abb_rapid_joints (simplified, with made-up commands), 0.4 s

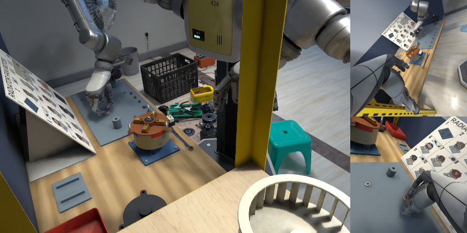R joints 98 58 -106 117 -127 46 -100, 558 -119 14, 0 0 -100, 94 34 0, 5, tips 17 36 121, 18 66 123, 7 48 70, -11 45 62. L joints 118 116 -123 115 -53 54 134, 439 390 187, -1 0 -100, -61 79 0, 104, tips 9 10 133, 26 -112 134, 7 -112 135, -11 -43 71. Torso joints 657. Base. Camera 930 704 553, -53 -63 -56, -72 69 -8
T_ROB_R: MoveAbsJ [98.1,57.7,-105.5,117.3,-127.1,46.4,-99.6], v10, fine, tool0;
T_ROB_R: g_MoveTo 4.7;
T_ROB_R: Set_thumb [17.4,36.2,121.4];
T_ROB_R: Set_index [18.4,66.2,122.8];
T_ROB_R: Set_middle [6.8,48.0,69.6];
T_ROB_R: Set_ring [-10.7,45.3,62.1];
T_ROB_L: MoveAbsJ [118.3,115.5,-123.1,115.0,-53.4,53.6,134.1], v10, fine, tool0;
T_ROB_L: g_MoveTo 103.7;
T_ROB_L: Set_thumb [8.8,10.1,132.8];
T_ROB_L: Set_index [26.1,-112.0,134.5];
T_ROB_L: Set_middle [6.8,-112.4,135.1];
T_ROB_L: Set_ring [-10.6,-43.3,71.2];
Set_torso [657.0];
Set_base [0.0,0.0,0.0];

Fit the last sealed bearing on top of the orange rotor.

T_ROB_R: MoveAbsJ [99.7,58.6,-105.4,117.7,-124.7,46.4,-101.1], v40, fine, tool0;
T_ROB_R: g_MoveTo 0.0;
T_ROB_R: Set_thumb [17.0,39.3,120.7];
T_ROB_R: Set_index [19.4,63.2,121.8];
T_ROB_R: Set_middle [6.8,48.1,69.6];
T_ROB_R: Set_ring [-10.7,46.1,61.3];
T_ROB_L: g_MoveTo 103.1;
T_ROB_L: Set_thumb [8.4,10.3,133.4];
T_ROB_L: Set_index [26.1,-112.1,134.5];
T_ROB_L: Set_middle [7.2,-113.2,135.5];
T_ROB_L: Set_ring [-10.6,-43.3,71.3];
Set_base [0.0,0.1,0.0];
